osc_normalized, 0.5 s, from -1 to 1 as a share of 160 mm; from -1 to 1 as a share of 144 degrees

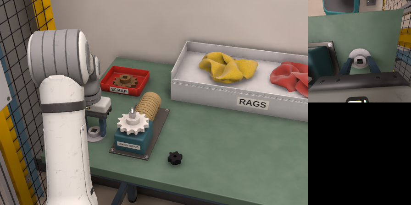R 501 265 868, 0 0 -100, -17 99 0, 48. Camera -199 -291 1612, 72 36 -59, 44 -90 -2

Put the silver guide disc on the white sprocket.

[0.001, 0.000, -0.003, 0.000, 0.001, 0.001, 0.57]
